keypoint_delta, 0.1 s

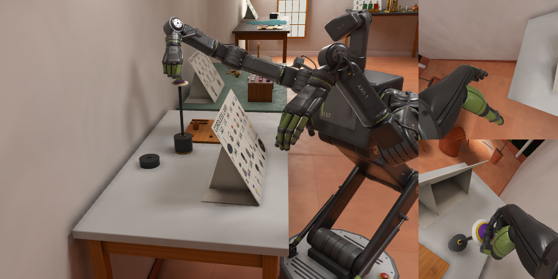R -134 407 1530, 1 100 0, 0 0 -100, 11, tips 17 28 107, 18 65 108, 6 44 74, -10 40 66, -21 39 60. L 212 412 950, 0 100 0, 82 0 57, 96, tips 15 12 123, 21 -106 124, 4 -106 125, -13 -107 122, -28 -104 102. Base. Camera 708, -1 40 92, 100 3 0

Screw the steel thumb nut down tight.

R500500500500500490500500512t502511494i503487494m500500498r500500498l500500498 L500500500 B500500500
